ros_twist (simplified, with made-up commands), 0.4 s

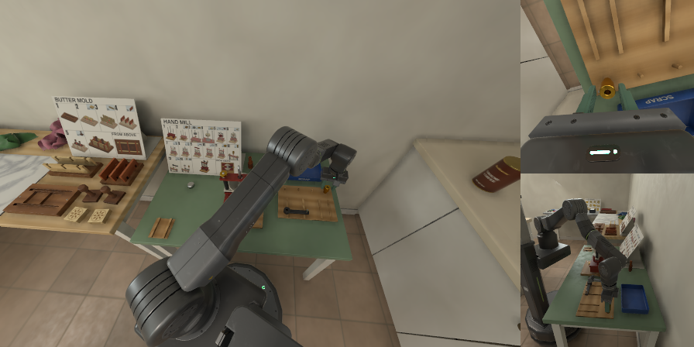R -188 -677 53, 0 0 -100, 97 26 0, 41. Base. Head -61 50. Camera -135 -71 775, 31 -56 -77, -88 -48 0

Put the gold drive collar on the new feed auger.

twist: {linear: {x: 0.002, y: 0.000, z: -0.008}, angular: {x: 0.00, y: 0.02, z: 0.00}}
gripper: {position: 0.001}
cmd_vel: {linear: {x: 0.000, y: 0.000}, angular: {z: 0.000}}
head: {pan: 0.00, tilt: 0.00}
